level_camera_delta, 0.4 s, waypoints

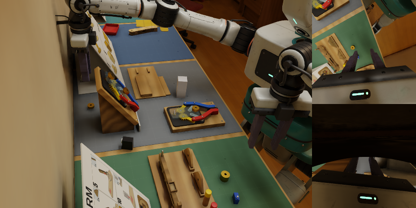R -222 560 834, 0 100 0, -6 0 100, 40. L 311 542 510, 0 100 0, 100 0 -5, 50. Base. Camera 700, 3 64 77, 100 -5 0

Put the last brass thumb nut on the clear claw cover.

R502571480500503499500 B500500500
